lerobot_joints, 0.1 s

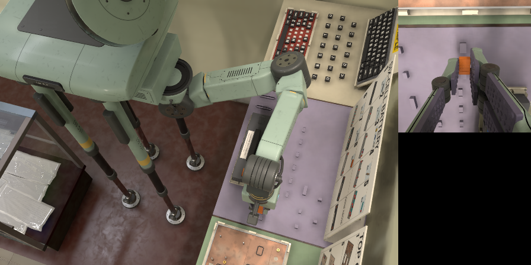R joints -19 107 69 107 67 104 -3, 568 -266 883, 0 0 -100, -100 1 0, 13. Torso joints 495. Camera 655 -615 1991, -26 41 -87, 94 32 -12
{"j1.pos": -19.4, "j2.pos": 107.0, "j3.pos": 69.3, "j4.pos": 107.5, "j5.pos": 67.2, "j6.pos": 103.6, "j7.pos": -3.1, "grip.pos": 11, "t1.pos": 495.4}

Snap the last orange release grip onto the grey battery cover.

{"j1.pos": -26.3, "j2.pos": 107.4, "j3.pos": 66.1, "j4.pos": 112.5, "j5.pos": 64.1, "j6.pos": 104.2, "j7.pos": -2.3, "grip.pos": 6, "t1.pos": 496.6}
